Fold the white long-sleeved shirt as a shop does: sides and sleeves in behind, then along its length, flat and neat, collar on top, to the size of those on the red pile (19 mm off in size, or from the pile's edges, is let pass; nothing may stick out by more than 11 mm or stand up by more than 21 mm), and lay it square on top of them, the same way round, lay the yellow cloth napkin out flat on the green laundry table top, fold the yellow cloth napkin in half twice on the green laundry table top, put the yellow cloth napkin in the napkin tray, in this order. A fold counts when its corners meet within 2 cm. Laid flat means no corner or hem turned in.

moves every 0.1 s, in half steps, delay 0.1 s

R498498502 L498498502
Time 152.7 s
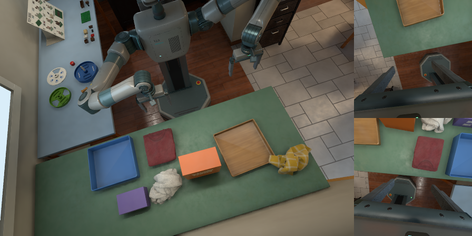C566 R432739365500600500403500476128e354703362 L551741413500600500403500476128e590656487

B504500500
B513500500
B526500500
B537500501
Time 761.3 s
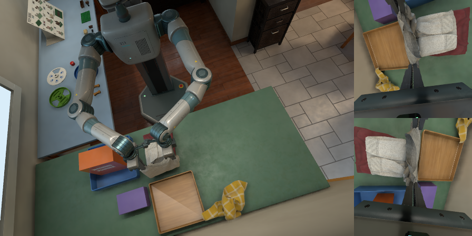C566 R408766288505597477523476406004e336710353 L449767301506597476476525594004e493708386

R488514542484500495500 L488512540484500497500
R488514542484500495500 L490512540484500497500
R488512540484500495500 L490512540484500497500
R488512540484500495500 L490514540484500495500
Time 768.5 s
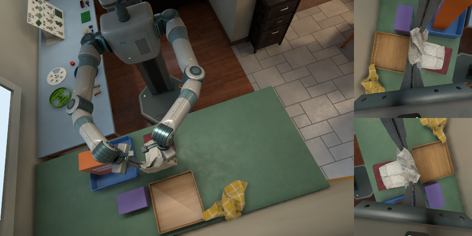C566 R411744286522597495487498401004e342700354 L443745295483597485442502582004e484699383

L500498504
hold
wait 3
R500502502 L500502502498500500500
R500508502498500500500 L500508500
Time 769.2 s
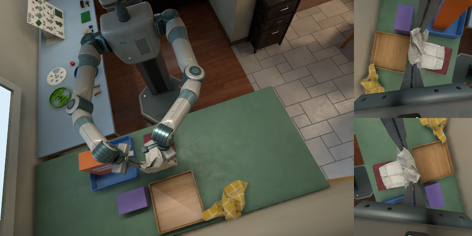C566 R411744286522597495487498401004e342700354 L443745295483597485442502581004e484699383

R502518500496500498500 L500516500496500500500
R502526500494500498500 L500522500494500500500
R502532500494500498500 L500530500492500498500
R502534500494500498500e490522500 L500534498492500498500
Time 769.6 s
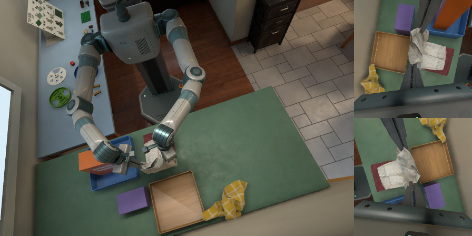C566 R411747286523597493487496401004e340702354 L443748295483597483442504581004e485702384

R502536502492500498500 L500536500492500498500
R500536502492500498500 L498534500492500500500
R502536504492500498500 L498534504492500500500e516524505
R502538506492500498500e482528501 L496538508492500500500
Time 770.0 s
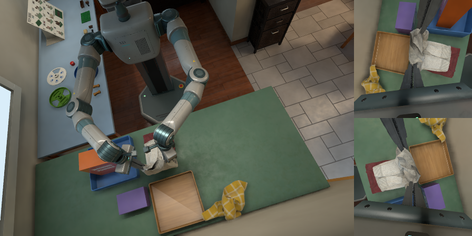C566 R411754286524596489487492401004e336706353 L443754294484596478442509581004e489706385

R500538508492500498500 L498538510492500498500
R500534512492500496500 L500536510490500498500
R499532516490500496500 L497532514490500498500
R497530518488500498500 L495528518488500498500
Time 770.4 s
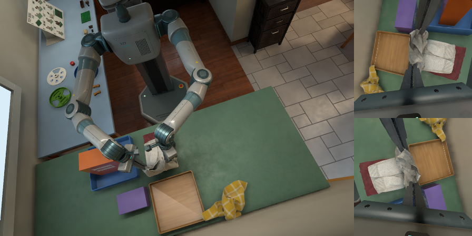C566 R412761286525595484486487402004e331711354 L442761295486595473442514580004e493711386

R497524524488500498500 L493522524488500498500
R493522528488500496500 L493520530488500498500
R493520532486500495500 L493518532486500497500
R493518534486500495500 L491516532486500497500
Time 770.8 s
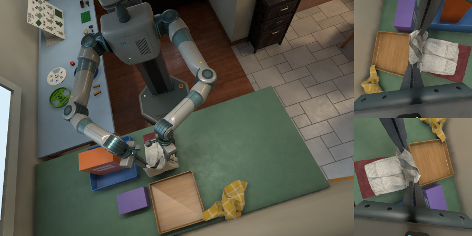C566 R411766290527594477486480403004e324716355 L441765298487593467442521579004e499715389

R495516534486500495500 L491514532486502497500
R495514534486500497500 L493514532486502497500
R493512532486500497500 L493516532486500497500
R493512534486500497500 L493514530486500497500
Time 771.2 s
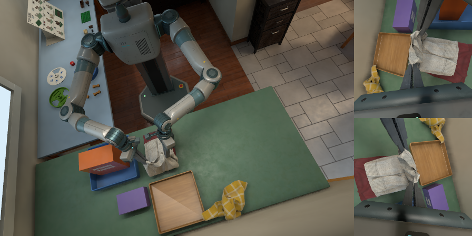C566 R410769295529590469485472405004e316720356 L440769303489590459443528577004e506719393

R493514534486500495500 L493512532486500497500
R493514534486500495500 L493512534486500495500
R491514534488500496500 L493514534486500495500
R493514532488500498500 L491516532486500497500
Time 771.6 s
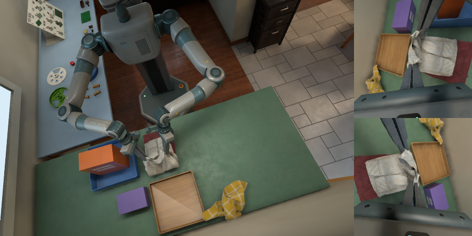C566 R409772300531587461484464408004e309724358 L439771308491587451444536574004e510722396

R493514532486500497500 L493520530488500498500
R495518534486500497500 L493522530488500498500
R495518532488500498500 L495520530488500498500
R495520530488500498500 L495520530488500498500e512518512
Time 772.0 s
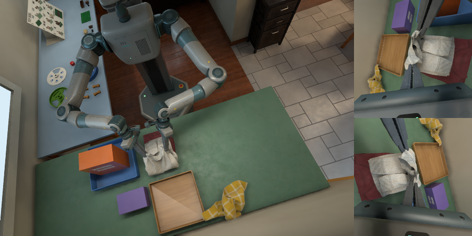C566 R407775306532583454484457411004e304727361 L437775313492583444444543571004e513726398

R495520528488500498500 L495522530488500498500
R493520526488500496500 L495522528488500498500
R493520526488500496500 L495522526488500498500
R495520524488500498500 L495522524488500496500
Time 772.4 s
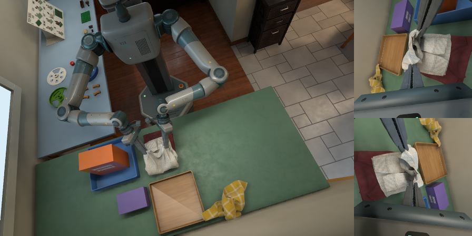C566 R406778310534579449483452414004e300732363 L436779318493579438445549568004e515730401

R495518520490500498500 L497518520490500498500
R495514514 L499510514
L500504510496500500500
hold
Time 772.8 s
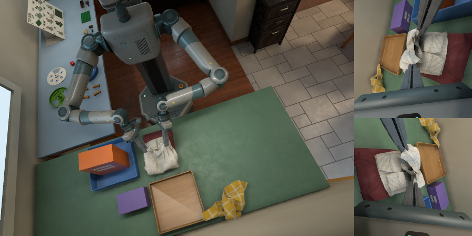C566 R405782314535575444482447417004e298736365 L436782321495575434446553565004e516734403

hold
hold
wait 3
R502492500500498502500 L504492500502500498500
R502482498502498504500 L506484496506502498500
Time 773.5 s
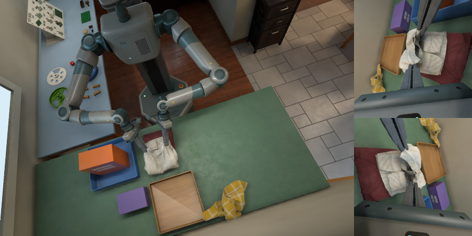C566 R405782314535575444482447417004e297736365 L436783322495575434446554565004e516734403

R504470492506498506500 L508470490510502496500
R504458488512498510500 L511458486514504497500
R505448484514496513500 L513448484518504497500
R505444482516496513500 L513442482520504497500
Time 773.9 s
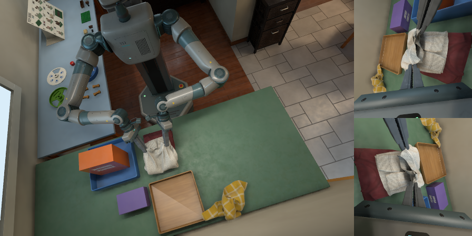C566 R406779312533578447485449415004e300732363 L437779320495578438448551568004e516730401

R507444480516494513500 L513442482520504497500
R507442478516494513500 L513442482520504495500
R507442474516494513500e545440478 L515444481520506495500
R507440474515494515500 L515446479520506495500
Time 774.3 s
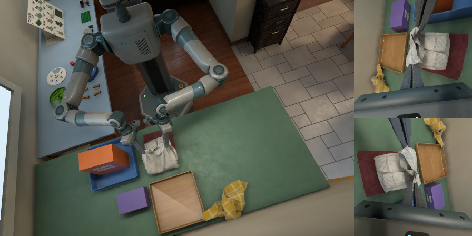C566 R407769309529585456491457410004e305723359 L439769317495585448450543575004e514720398

R503442472515492515500 L513444478520508495500
R503444474515492517500 L513442476520508495500e463444475
R501444472515490517500 L513442476522510493500
R499444472515490517500 L515444475522510493500
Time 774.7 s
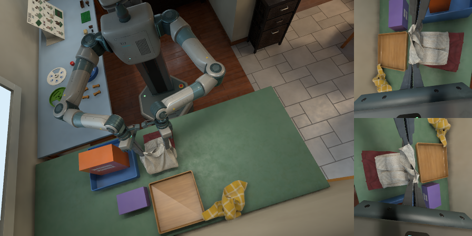C566 R407760303523591466499465406004e313712356 L442760312496591459455535582004e509711394

R499448470515490517500 L517450473522510493500
R499452468515490517500 L517454469520510493500
R499458462515488519500 L519458465520512493500
R502464458515486519500 L519464463522514491500
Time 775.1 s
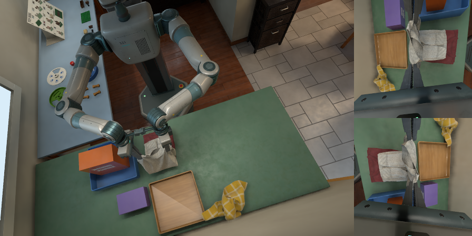C566 R407751298515596477508475403004e324703354 L445751307498596473462524589004e500702389

R502470454515484519500 L522470459522516491500
R502476456513484519500 L520474459520516491500
R501482462509486514500 L517482467514514491500
R501488474506490510500 L513488476510510492500
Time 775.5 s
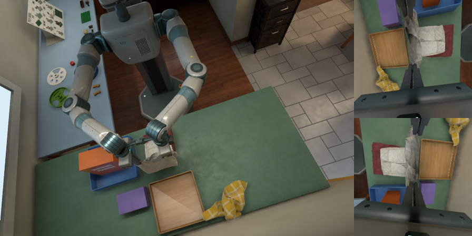C566 R408746289506599488519487403004e341696354 L448746300500599487471513595004e485696384

R499492486502494506500 L508492490
hold
hold
hold
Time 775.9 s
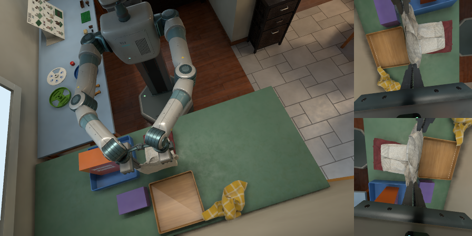C566 R408745286502600491524491403004e351694355 L450745296503600491475509597004e475693382

hold
hold
R500498504
hold
L500498506
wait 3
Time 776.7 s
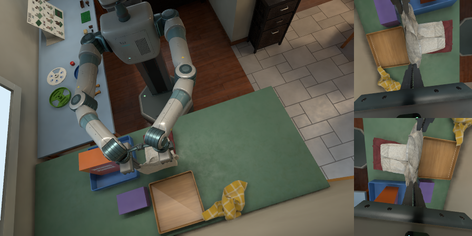C566 R408745285502600491524491403004e351694355 L450745296503600491475509597004e475693382

hold
R500500504 L500500506
Re514496501 Le492496498
Re510490500 L500500504e494490498
Re508486498 Le494486496
Re506486498 Le496486496
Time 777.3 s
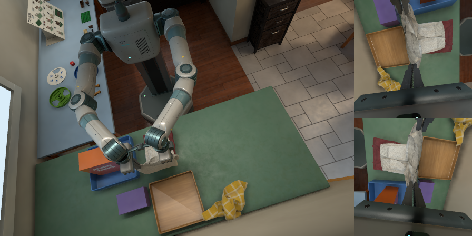C566 R408745285502600491524491403004e351693355 L450745296503600491475509597004e476692382

Re506486498 Le498486496
Re506482498 Le498484496
Re506480498 Le496482498
Re508482500 Le494482496
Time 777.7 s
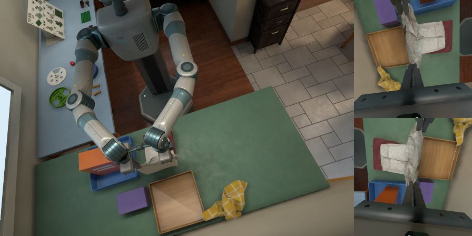C566 R408745285502600491524491403004e349690354 L450745296503600491475509596004e478689382

Re508486500 Le494484498
R500496504e510486500 L500496504e492486498
Re510486500 L500496506e490490496
hold
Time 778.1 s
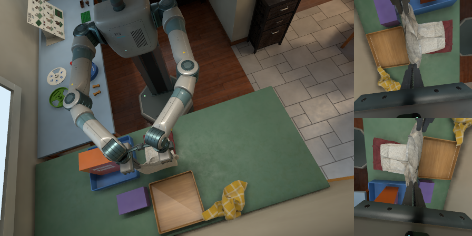C566 R408745285502600491524491403004e348686354 L450745296503600491475509597004e479685382

hold
hold
hold
hold
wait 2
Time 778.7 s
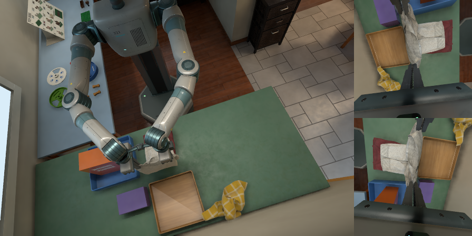C566 R408745285502600491524491403004e348685354 L450745296503600491475509597004e479685382

hold
R498496506
R498496508 L498498506 B501500500
R496496510 L498498510 B503500500
R496498512 L496498512 B504501500
R493500514 L495498514 B505501501
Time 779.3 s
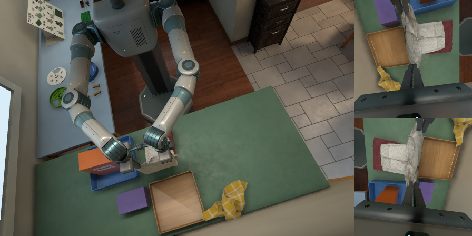C566 R408744286502600491524490403004e347685353 L450745296503600491475509596004e480685381

R493498518 L493498518 B506501501
R491496522 L493496522 B508501501
R491498524 L491498524500502500500 B509501500
R489498526 L489498526 B510501500
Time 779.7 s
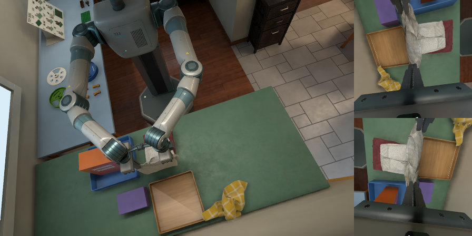C566 R408745285502600490524490403004e345686350 L450745296503600491475510596004e484685380

R487498528 L489498528 B511501501
R487496532502502500500 L489496532 B512501501
R485498533 L487496534 B512501501
R485498535 L485498533 B513502501
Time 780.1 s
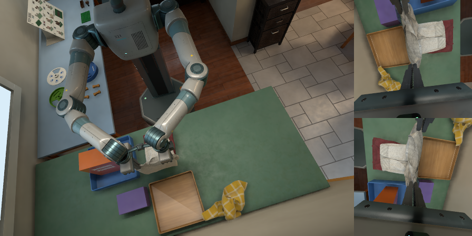C566 R408745285502600490524490403004e341687346 L450745296503600491476510597004e489686377

R485498537 L485498535 B514502502
R485496537 L485498537e514500505 B515502501
R484498539 L484498539502502500500 B515501501
R480498541 L483498539 B516502501
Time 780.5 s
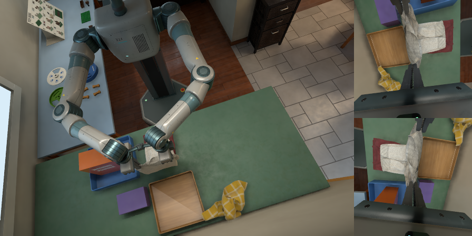C566 R408745285502600491524491403004e337688340 L450745296503600491475510596004e496687373

R480498543 L482498541 B516502502
R482498543 L482498541 B516502501
R482498543 L482498543 B516502501
R480498543 L482496543 B517502502
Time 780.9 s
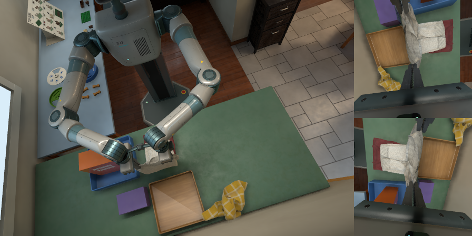C566 R408745285502600491524491403004e333689333 L450745296503600491476510597004e502687368

R480498543500502500500 L482498543 B517502502
R482498541 L482498541500502502500 B517502501
R482498541 L482498541 B516502501
R482496541 L482498541 B516501502
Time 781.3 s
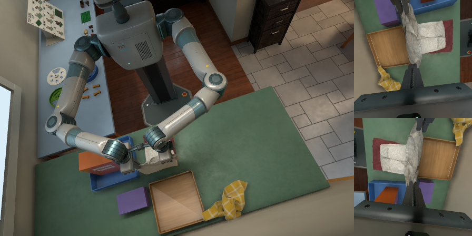C566 R408745285502600490524490403004e330690327 L450745296503600491476510596004e508688362

R482496541e480498503 L482498541 B515501501
R483498539 L483498539e502498500 B515502501
R483498539 L483498537 B515502501
R485498537 L487496536502502500500 B514502501
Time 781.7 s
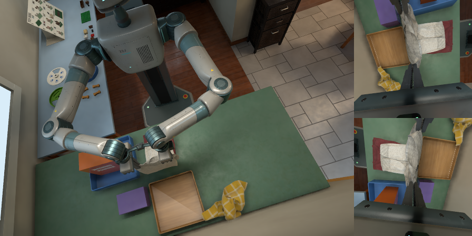C566 R408745285502600490524490403004e327690321 L450745296503600491476510596004e513689357

R485498535 L487498534 B513502501
R487498534 L487498534 B512501501
R487496532 L489498530 B511501501
R487498528502502502500 L489498528 B510501501
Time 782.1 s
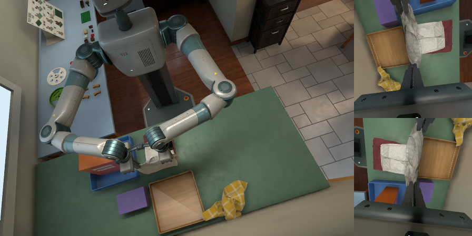C566 R408745286502600491524490403004e325690316 L450745296503600491476509597004e516688352

R489498526 L489498526 B509501501
R493498524 L491498524 B508501501
R493498522500500500500 L493498520 B507501501
R493498518 L493496518 B506501500
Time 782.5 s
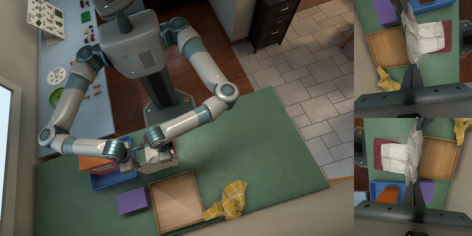C566 R408745286501600491524491403004e325690313 L450745297503600491476509597004e518689349

R493498514 L495496514 B505500500
R496498512 L496498512 B503500500
B502500501
hold
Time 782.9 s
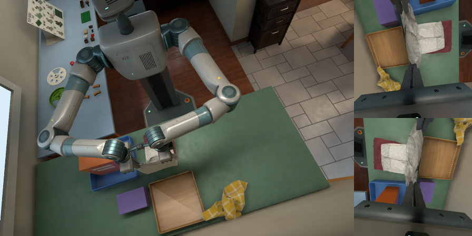C566 R407745286502600491524491403004e324690311 L449745297503600491476509597004e519689347

hold
hold
hold
hold
R502500498 L502498496
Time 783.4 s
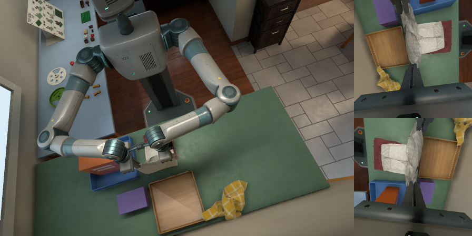C566 R408745286502600491524491403004e324690311 L450745297503600492475509597004e519689347

R506502492502500500500 L502500490502500500500
R511506480 L505504478
R515510471504500500500 L505508468504500502500
R517512465506500502500 L508512460504500502500
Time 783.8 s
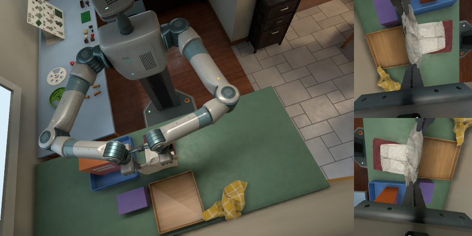C566 R409746284502600492524492403004e326691311 L450745294503600493475508597004e518689347

R517512461506500502500 L508514458506500502500
R519512463506500502500 L508518458
R519516463504500500500 L510518458504502502500
R521518465504500500500 L510520460504502502500
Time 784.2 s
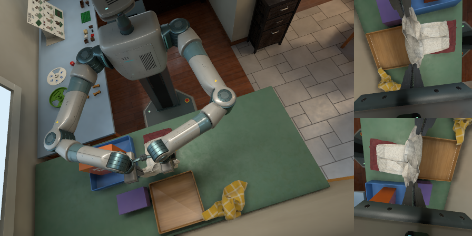C566 R412748277500600497524497403004e332692309 L451749287501600496475504597004e515691345

R519520465504500500500 L507520462504500502500
R517522465504500500500 L509520464504500500500
R515524465 L511522462502500500500
R515526465 L509524462
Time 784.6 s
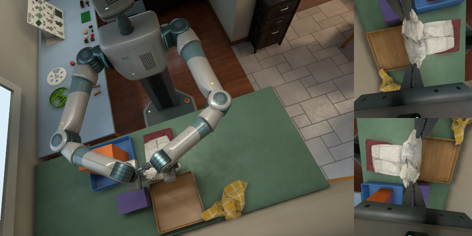C566 R415752270500600500524500403004e338693308 L453752280500600500476500597004e510692343

R513528466 L509528464
R513532466 L507532466
R513532468 L507536470
R515534469 L507538472
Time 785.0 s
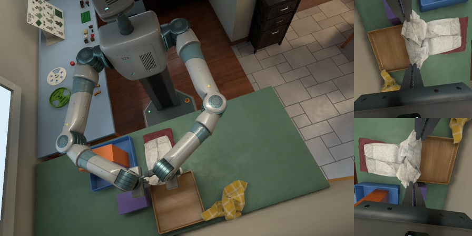C566 R418758264500600500524500403004e343696308 L454758273500600500476500597004e505695342

R515534471 L509538474
R515536473 L509534472
R513536474 L509534474
R511536476 L507536474
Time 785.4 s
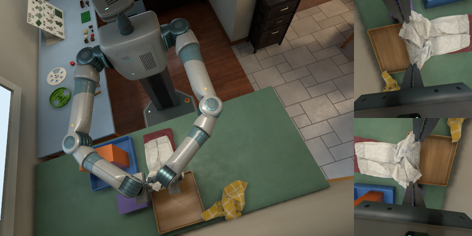C566 R420764258500600500524500403004e349699307 L456765267500600500476500597004e501698341

R509536476 L507538474
R509538478 L507538476
R507540480 L507538478
R509540482e542514502 L507540480
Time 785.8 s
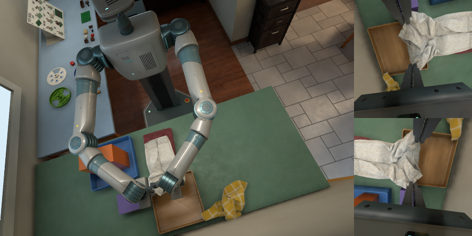C566 R422771254500600500524500403004e354702308 L457772263500600500476500597004e496701339

R509540482 L507540484
R507542484 L507540486
R507546486 L509542486
R502548488 L508544488
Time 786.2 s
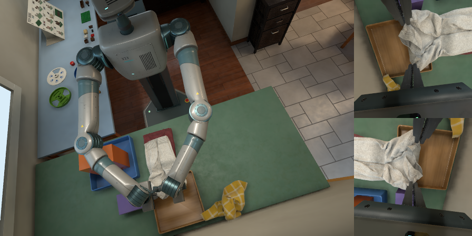C566 R423779250500600500524500403004e359704308 L458779259500600500476500597004e490704339

R502546488 L510546492
R500544492 L510546496
R498542494 L512544498
R498544498 L510546500
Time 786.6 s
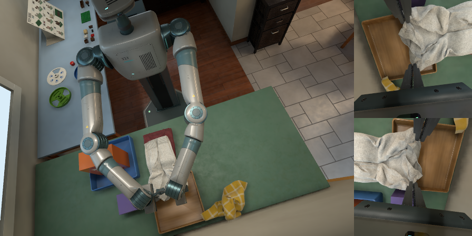C566 R423788248500600500524500403004e364709310 L460788257500600500476500597004e485708339

R496544498 L510546500
R494544500 L510544502
R492542502 L508542506
R492534504 L508534508
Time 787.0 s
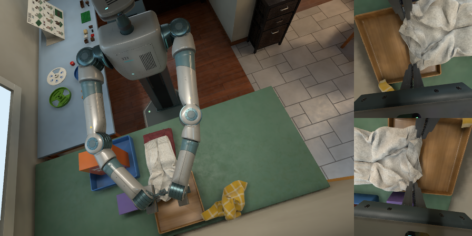C566 R423796247500600500524500403004e367713311 L461796256500600500476500597004e478711339

R496522504 L506522510
R498512504
hold
R500498504
